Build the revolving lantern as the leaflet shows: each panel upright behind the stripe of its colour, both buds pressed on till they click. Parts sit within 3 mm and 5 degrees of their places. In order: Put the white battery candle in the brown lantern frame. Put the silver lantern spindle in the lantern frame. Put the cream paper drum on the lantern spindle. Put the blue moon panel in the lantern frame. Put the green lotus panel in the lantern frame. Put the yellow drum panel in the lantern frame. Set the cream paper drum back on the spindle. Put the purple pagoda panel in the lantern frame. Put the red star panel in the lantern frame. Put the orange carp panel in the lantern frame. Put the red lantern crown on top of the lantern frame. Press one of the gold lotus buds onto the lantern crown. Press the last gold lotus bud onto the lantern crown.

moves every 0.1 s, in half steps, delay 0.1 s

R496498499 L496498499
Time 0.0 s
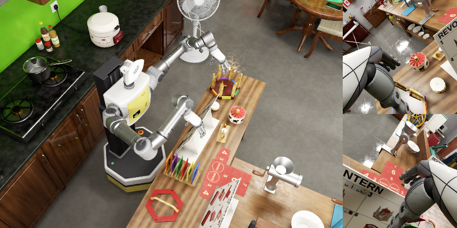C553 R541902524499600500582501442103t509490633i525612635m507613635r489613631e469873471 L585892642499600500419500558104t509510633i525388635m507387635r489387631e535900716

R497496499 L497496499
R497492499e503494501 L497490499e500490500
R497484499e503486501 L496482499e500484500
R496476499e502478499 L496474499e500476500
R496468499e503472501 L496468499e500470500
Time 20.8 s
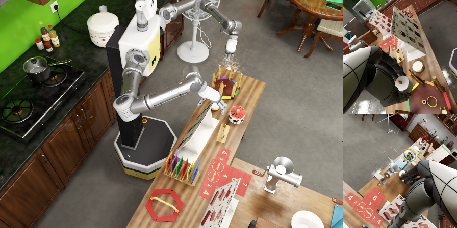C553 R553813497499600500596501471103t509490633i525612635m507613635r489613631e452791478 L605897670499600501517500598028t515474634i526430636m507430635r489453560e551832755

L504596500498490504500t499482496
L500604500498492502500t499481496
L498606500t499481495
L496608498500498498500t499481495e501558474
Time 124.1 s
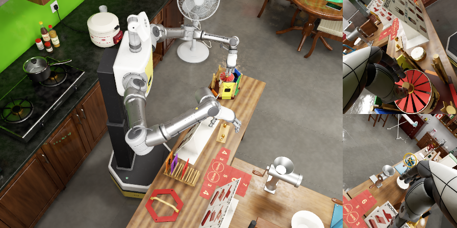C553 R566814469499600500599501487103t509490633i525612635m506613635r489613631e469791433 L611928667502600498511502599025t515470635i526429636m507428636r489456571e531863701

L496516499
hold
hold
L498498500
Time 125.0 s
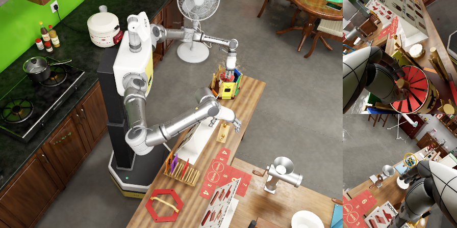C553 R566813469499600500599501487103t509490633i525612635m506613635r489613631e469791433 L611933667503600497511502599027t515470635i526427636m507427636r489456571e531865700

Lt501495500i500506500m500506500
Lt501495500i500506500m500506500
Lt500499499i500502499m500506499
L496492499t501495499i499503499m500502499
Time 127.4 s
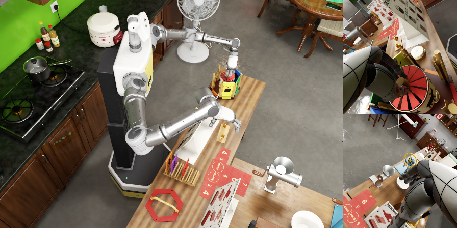C553 R566813469499600500599501487103t509490633i525612635m506613635r489613631e469791433 L613931667499600497511503599014t516464635i526434635m507435635r488454560e534864697

L498506500t501487496
Lt501487496i498507498
Lt501487496
Lt501487496
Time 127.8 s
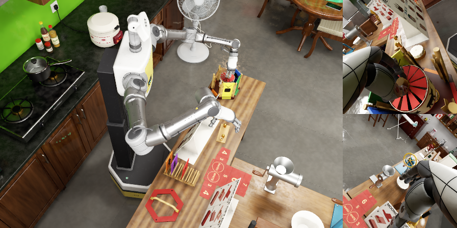C553 R566813469499600500599501487103t509490633i525612635m506613635r489613631e469791433 L613932667499600497511503599014t516464635i526434635m507435635r488454560e535864697

Lt501487496
Lt501493498i499504499m500503499
Lt500501500i500501500m500501500
Li500499500m500499500
hold
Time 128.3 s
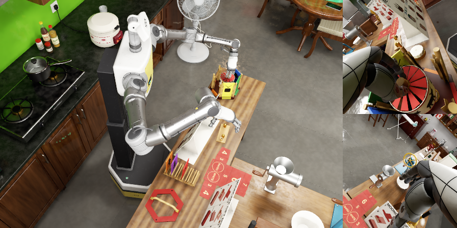C553 R566813469499600500599501487103t509490633i525612635m506613635r489613631e469791433 L613932667499600497511503599016t516466635i526433636m507434635r488454560e535864697

Lt500500499i500499500m500499500
Lt500501500i500499500m500499500
Lt499505500i500495500m500495500r500500501
Lt499508500i500492500m500491500r500502505
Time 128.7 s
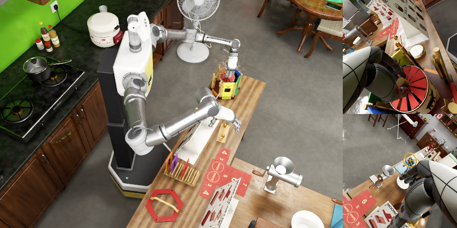C553 R566813469499600500599501487103t509490633i525612635m506613635r489613631e469791433 L613932667499600497511503599019t516467634i526431636m507432635r488454560e535864697

Lr501503507
Lr501502507
Lr500501506
Lr500500504
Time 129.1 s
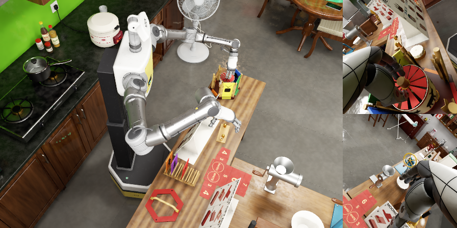C553 R566813469499600500599501487103t509490633i525612635m506613635r489613631e469791433 L613932667499600497511503599034t514474634i526424636m507424635r489457568e535864697

L496486501e508488501
L496464501e505482511
L496438497500498500500e499476522
L491418491500496500500
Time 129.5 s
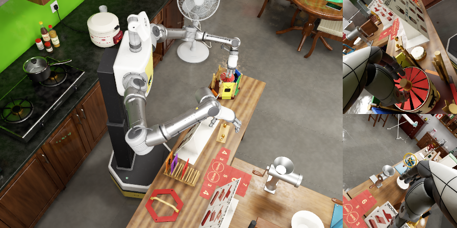C553 R567814469499600500599501487103t509490633i525612635m506613635r489613631e469790433 L613928667499600497511503599035t514474634i526424636m507424635r489457571e534862698

L485410474500492500500
L471418445500484500500
L460434422500476502500
L454448409498472502500
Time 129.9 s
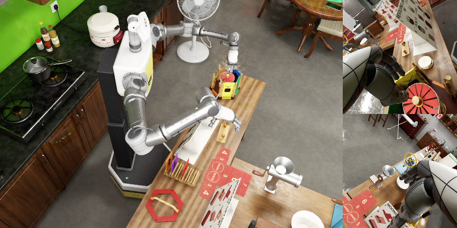C553 R566813469499600500599501487103t509490633i525612635m506613635r489613631e469791433 L609911659499600498503502600035t514474634i526424636m507424635r489457571e530858706

L453460405498472502500
L449466402498470500500
L449468404498470500500
L451466404498470500500
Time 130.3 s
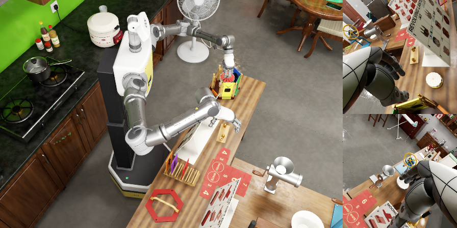C553 R566813469499600500599501487103t509490633i525612635m506613635r489613631e469791433 L599903639499600498481501598035t514474634i526424636m507424635r489457571e524860711

L451466404498472500500
L451464400498472500500
L453466405500472500500
L458466413500474500500
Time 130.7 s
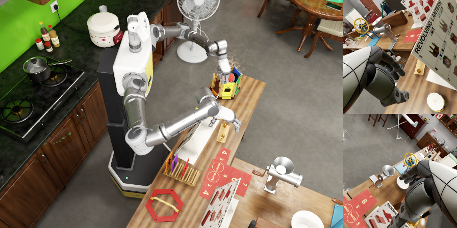C553 R566813469499600500599501487103t509490633i525612635m506613635r489613631e469791433 L590896619500600498462501592035t514474634i526424636m507424635r489457571e524864708

L468474437498482500500
L482486469498492500500
hold
hold
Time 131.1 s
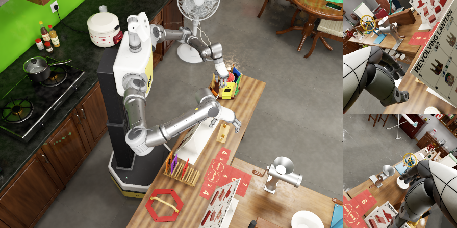C553 R566814468499600500599501487103t509490633i525612635m506613635r489613631e469791433 L585891607500600498452502587035t514474634i526424636m507424635r489457571e527868701

hold
hold
hold
L500500502
hold
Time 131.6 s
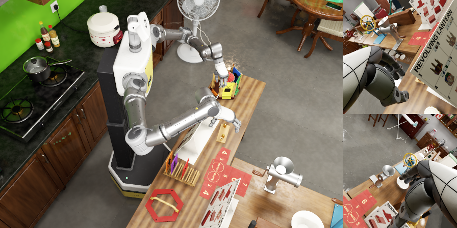C553 R566814469499600500599501487103t509490633i525612635m506613635r489613631e469791433 L585892608500600498452502588035t514474634i526424636m507424635r489457571e527868701

L497500504
hold
hold
hold
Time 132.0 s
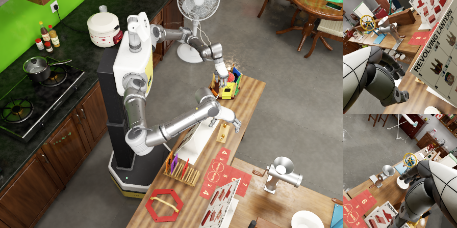C553 R566814469499600500599501487103t509490633i525612635m506613635r489613631e469791434 L585892608500600498452502588035t514474634i526424636m507424635r489457571e527868701

B497495500
B491486500
B484476500
B478467500
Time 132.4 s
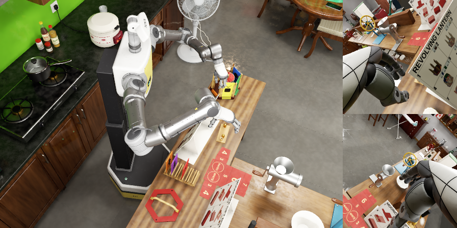C553 R565813467499600499599501487103t509490633i525612635m506613635r489613631e467791431 L583892606499600497452502588035t514474634i526424636m507424635r489457571e525868699

B473459499
L493496493502500500500 B468452499
B465447499
B463443499
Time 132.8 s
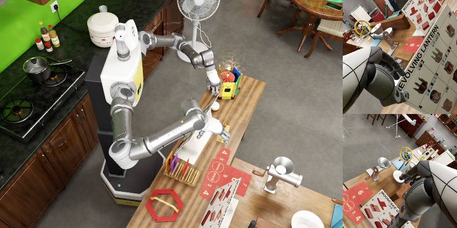C553 R549813449499600499599501487103t509490633i525612635m506613635r489613631e453791417 L568892589500600498452501588035t514474634i526424636m507424635r489457571e513868685

B463442499
B463443499
B465447499
B467451499
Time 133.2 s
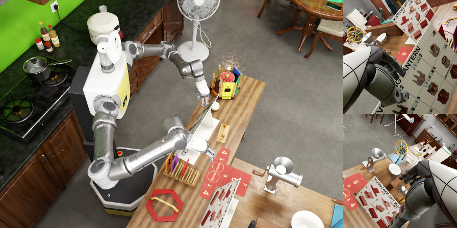C553 R530814427499600500599501487103t509490633i525612635m506613635r489613631e435791395 L550892566499600499452501588035t514474634i526424636m507424635r489457571e495868663

B472458499
B477465499
B483474500
B490485500
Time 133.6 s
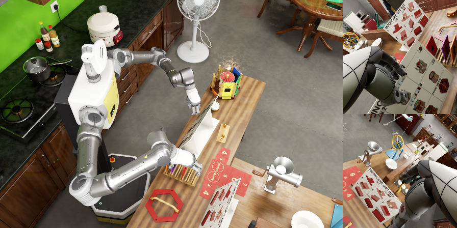C553 R516813412499600500599501486103t509490633i525612635m506613635r489613631e421791379 L536892551500600499452501588035t514474634i526424636m507424635r489457571e481868646

hold
hold
hold
hold
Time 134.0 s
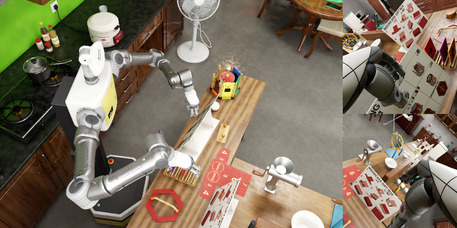C553 R516814410499600500599501486103t509490633i525612635m506613635r489613631e418791375 L535892549499600498452501588035t514474634i526424636m507424635r489457571e478868643

hold
R492498497 L484502472500492500500t500499500i500503500m500501500
L475510444500484500500t501496500i500506500m500505500
L468518423502476500500t501495500i500507500m500508500
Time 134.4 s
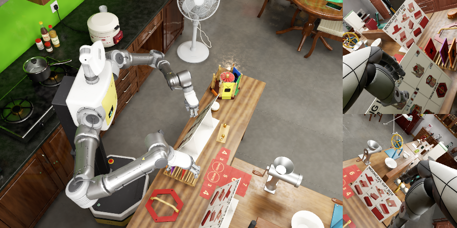C553 R515813410499600500599501486103t509490633i525612635m506613635r489613631e417791376 L533893546499600498449501586033t515474634i526425636m507424635r489457571e478869642

L465520413502474498500t501495500i500507499m500505500
L460522406500472498500t501496500i500505499m500506500
L456522403500472498500t501496500
L452524405500472500500t501496500
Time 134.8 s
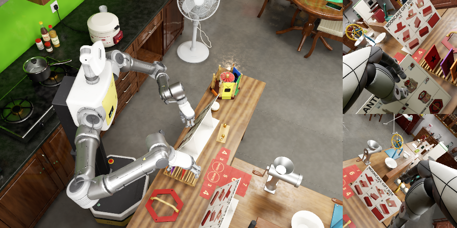C553 R516814410499600500599501486103t509490633i525612635m506613635r489613631e418791376 L526897527499600499434500575019t515468634i526434635m507433636r489457571e481880626

L454526407500472500500t501493498i499504499m499504498
L457534410502472498500t500499500i499500500m499500500
R497498504 L461540414502474498500t500497499i499501500m500502499
L464550419500476498500t500491497i499503499m500504498r500500498
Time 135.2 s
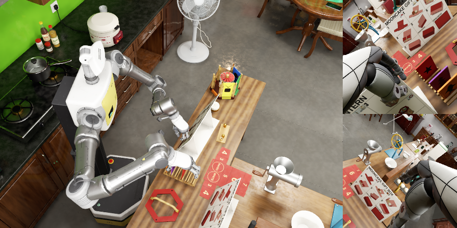C553 R515814410499600500599501486103t509490633i525612635m506613635r489613631e418791376 L518904508500600500420500560012t516463634i525435635m506435635r489457571e480890604

L466558423500478500500t500501501i501499501m500499501r500500501
L468564433500480500500i501498501r500500501
L473568446500482500500
L482568467m500499500
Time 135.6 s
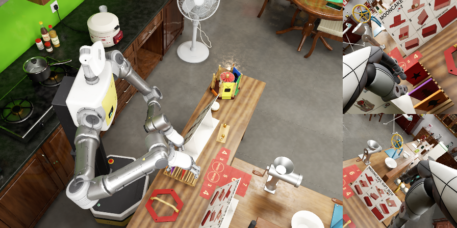C553 R515814410499600500599501486103t509490633i525612635m506613635r489613631e418791376 L511916492499600500411499546012t516463634i526435635m506435636r489457571e474897586

L490560485500496498500e483512494
L496538499e494504503
L497514504
hold
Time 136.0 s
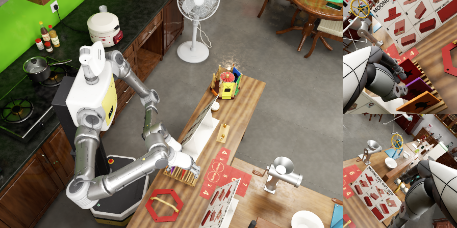C553 R515814410499600500599501486103t509490633i525612635m506613635r489613631e418791376 L510926489500600501410500543013t516464635i526434636m506435635r489456571e470900582

hold
L498516500
L500534500
L500538502
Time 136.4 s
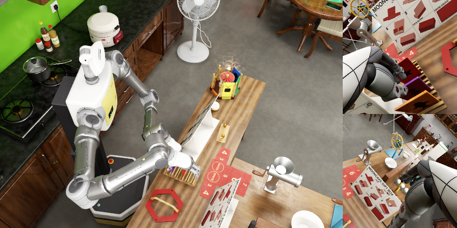C553 R515814410499600500599501486103t509490633i525612635m506613635r489613631e418791376 L510929488500600501410500543014t516464635i526434636m506435635r489456571e469901583

L499530504498500500500
L497518504
hold
hold
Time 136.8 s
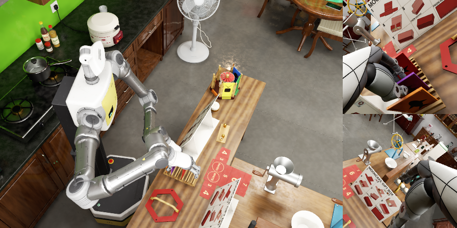C553 R515814410499600500599501486103t509490633i525612635m506613635r489613631e418791376 L510934488500600500410500543014t516464635i526434636m506435635r489456571e467902584

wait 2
Lt500497500i500502500m500502500
Lt501494500i500505500m500505500
Li500506500
Lt501495500i500506500m500505500
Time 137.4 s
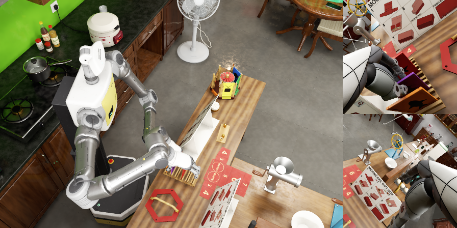C553 R515814410499600500599501486103t509490633i525612635m506613635r489613631e418791376 L510934488500600500410500543009t517462635i526437636m506437635r489456571e467902584

Lt501495500i500506500m500505500
Lt500500499i500501500m500505500
Lt501493497i499504498m500502498r500500499
Lt502485495i498506497m500504497r500500497
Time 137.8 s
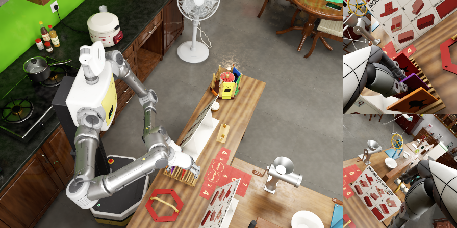C553 R515814410499600500599501486103t509490633i525612635m506613635r489613631e418791376 L510934488500600500410500543002t517460635i526441636m507441636r489456571e467902584

L500494502t502479493i498508497m500506496
L499476504t502481493r500500497
L497452504t502483493i498510496m499508496r500500497
L498426502t502483494r500500497e528484488
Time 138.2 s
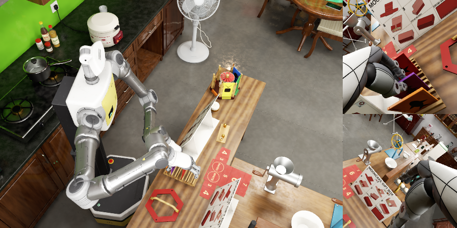C553 R515814410499600500599501486103t509490633i525612635m506613635r489613631e418791376 L510933488500600500410500543000t517457634i526441636m507441635r489456568e467902584

L498406502t502483494i497510496r500500497
L498394500t502483494r500499497e554464477
L498390498t502483493r500499497e583440483
L501388504502502500500t502483493r500499497e603416496
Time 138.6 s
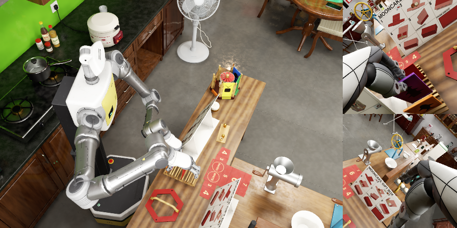C553 R515814410499600500599501486103t509490633i525612635m506613635r489613631e418791376 L510915488500600500410500543000t517457634i526442636m506441635r489456564e474898581

L504392517502506502500t502483493r500499498e592416504
L515406542500512502500t502483493r500499498e565436531
L525428570500518502500t501483494r500498499e540458564
L534454591500522500500t501483494
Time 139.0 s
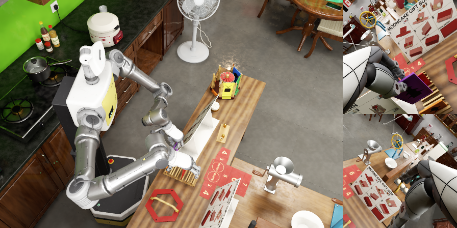C553 R515814410499600500599501486103t509490633i525612635m506613635r489613631e418791376 L511894491500600500412500547000t517457634i526442636m506441635r489455561e491883583

L537476602500526500500t501483494
L536490608498526500500t501483494
L538492610498526500500t501483494
L538492608498526500500t501483494e470478617
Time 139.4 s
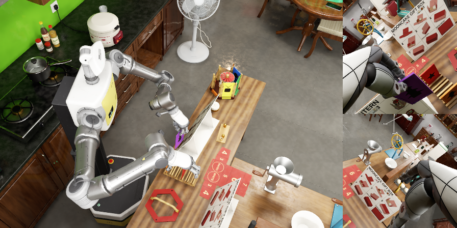C553 R515813410499600500599501486103t509490633i525612635m506613635r489613631e418791376 L519888511500600499421501562000t517458634i526442636m506441635r489453560e492878606

L538494606500528500500t501483494e467472611
L539494604500528500500t501483494
L540492606498526500500t501483494
L540492608498526500500t501483494
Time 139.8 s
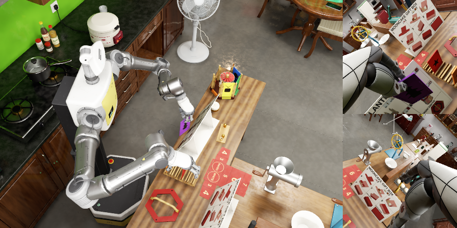C553 R515814410499600500599501486103t509490633i525612635m506613635r489613631e418791376 L527887533501600499435501576000t517457634i526442636m506441635r489453560e486872630

L538492610498526500500t501483494
L538490608498526500500t501483493
L536492606500526500500t501483493
L539490604500526500500t501483494i498509497e476450547
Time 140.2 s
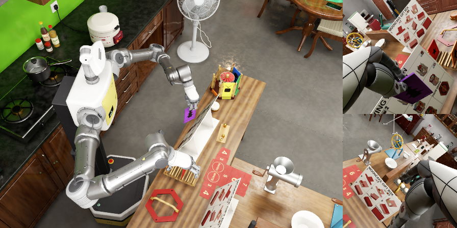C553 R515813410499600500599501486103t509490633i525612635m506613635r489613631e418791376 L536885555501600497451503587000t517457634i526442636m506441635r489453560e478860650

L541492602498526500500t501483494
L539492602498526500500t501483494
L539492604500526500500t500483494
L536492606500528500500t500483494
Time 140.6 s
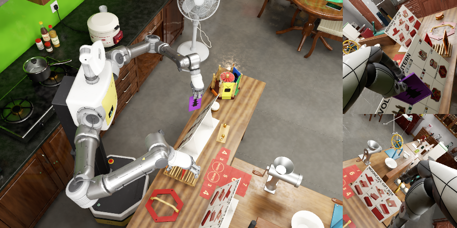C553 R515814410499600500599501486103t509490633i525612635m506613635r489613631e418791376 L544884576501600496469504595000t517457634i526441636m506441635r489453560e472850659

L536492606500528500500t500483493
L537492604500526500500t500483493
L539494602502526500500t500483494
L538494594502526500500t500483494
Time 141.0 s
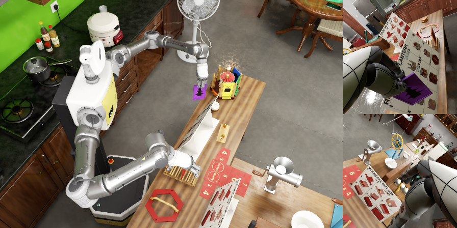C553 R515813410499600500599501486103t509490633i525612635m506613635r489613631e418791375 L552882598500600495487505599000t517457634i526441636m506441635r489453560e473844661

L532494581502522500500t500483494
L518496549502512500500t500483494
Lt500483494
Lt500483494
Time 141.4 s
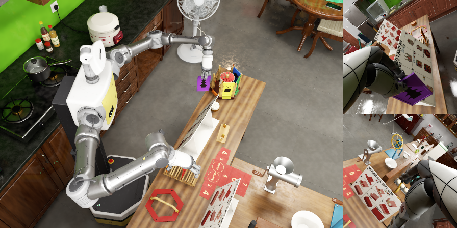C553 R516814411499600500599501486103t509490633i525612635m506613635r489613631e418791376 L559881614500600494502506600000t517457634i526441636m506441635r489453560e478841658

Lt500483494
L498498500502500500500t500483494
Lt500483494
Lt500483494 B501502500
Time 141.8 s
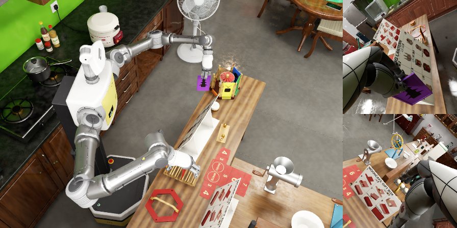C553 R515813410499600500599501486103t509490633i525612635m506613635r489613631e417791376 L559881615499600495502505600000t517457634i526441636m506441635r489453560e478841658

Lt500484494 B505508500
Lt500484494 B510517500
Lt500484494m500507497 B516527500
Lt499483494 B521535501
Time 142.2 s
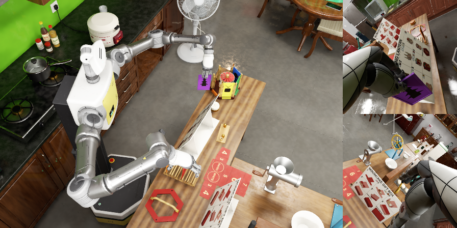C553 R517814412500600500599500486103t509490633i525612635m506613635r489613631e420791379 L561881616500600496502504600000t517457634i526441636m506441635r489453560e481841660

Lt499484494 B525543501
Lt499484494 B529549501
Lt499484494 B532555500
Lt499484494 B534558500
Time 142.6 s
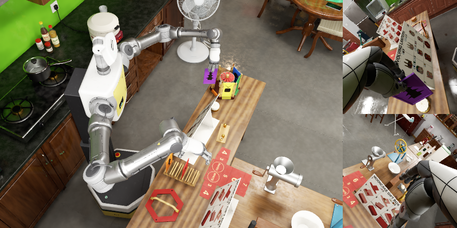C553 R531814429499600500599501487103t509490633i525612635m506613635r489613631e433791394 L574882633499600496502504600000t517457634i526441636m507441635r489453560e493841676

Lt499484494 B535560501
Lt499484494 B536561501
Lt499484494 B535560501
Lt499484494 B534558500
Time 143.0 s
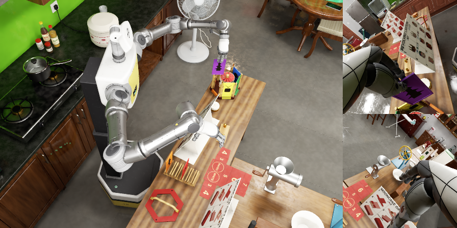C553 R548813452499600500599501487103t509490633i525612635m506613635r489613631e450791416 L591882656499600496502504600000t517457634i526441636m507441635r489453560e510841699

Lt499484494 B531554501
Lt499484494 B528548501
Lt499484494 B524541501
Lt499484494 B520533500
